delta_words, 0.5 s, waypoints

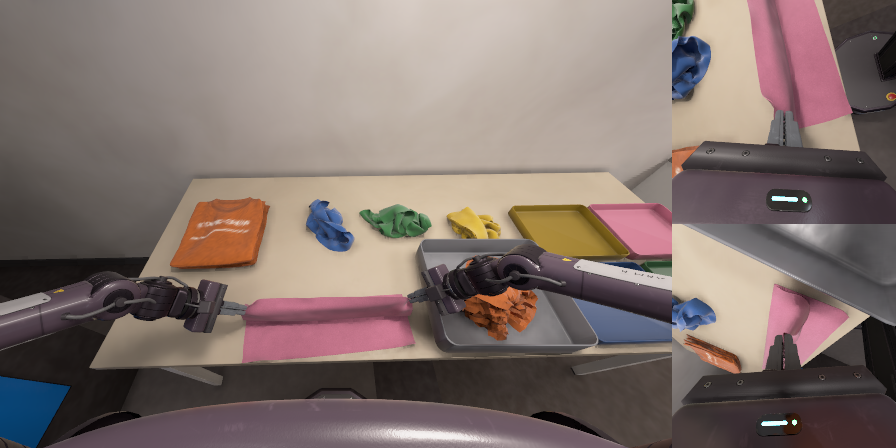R 215 641 269, -52 84 13, 35 34 -87, 2. L -256 640 235, 54 82 20, -22 36 -91, 2. Base. Head 0 50. Camera 756, 0 77 64, 100 0 0

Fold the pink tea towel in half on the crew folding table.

R left 3 up 23 away 52 tipaway 1 cw 7 tipleft 12 close 2 L left 9 up 23 away 46 tipaway 2 ccw 8 tipright 12 close 2 B500500500
